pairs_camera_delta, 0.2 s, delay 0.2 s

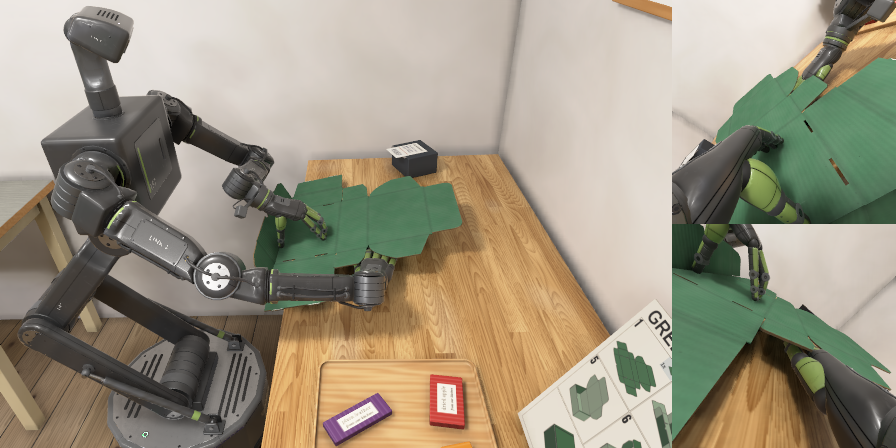R 86 160 1171, 11 60 79, 15 -80 58, 30, tips 55 104 74, 27 143 97, 4 153 102, -18 145 97, -40 122 85. L -91 42 1266, 29 80 52, -96 21 20, 96, tips 15 12 123, 21 -106 124, 4 -106 125, -13 -107 122, -28 -104 102. Base. Camera 1543, -5 -84 -55

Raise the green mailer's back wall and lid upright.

R: position x=+7 y=-1 z=-2 rotation rx=-0.5 ry=+2.2 rz=-5.2 grip=-1 thumb thumb_x=+0 thumb_y=+0 thumb_z=-1 index index_x=+0 index_y=+0 index_z=+2 middle middle_x=+0 middle_y=+0 middle_z=+0 ring ring_x=+0 ring_y=+0 ring_z=+0 little little_x=+0 little_y=+1 little_z=+0 | L: position x=+0 y=+1 z=-1 rotation rx=+0.2 ry=-2.1 rz=+3.0 thumb thumb_x=+1 thumb_y=-3 thumb_z=+1 middle middle_x=-1 middle_y=+0 middle_z=+0
